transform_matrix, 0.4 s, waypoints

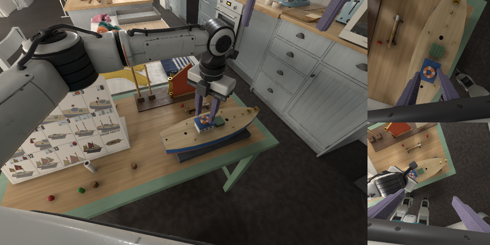R 501 -121 474, 0 0 -100, 0 -100 0, 128. L 511 -3 173, 1 0 -100, -49 -87 0, 44. Base. Head 9 51. Camera 145 12 572, 62 10 -77, 16 -99 0
right matrix: 1.000 0.000 0.000 0.501 0.000 -1.000 0.001 -0.121 0.000 -0.001 -1.000 0.474; gripper: 0.128
left matrix: 0.872 -0.489 0.007 0.511 -0.489 -0.872 -0.005 -0.003 0.009 0.001 -1.000 0.173; gripper: 0.044
base: 0.000 0.000 0.000
head: 0.164 0.885

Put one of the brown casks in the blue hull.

right matrix: 1.000 0.000 0.001 0.501 0.000 -1.000 0.001 -0.121 0.001 -0.001 -1.000 0.474
left matrix: 0.927 -0.374 0.006 0.434 -0.374 -0.927 -0.002 0.119 0.006 -0.001 -1.000 0.178
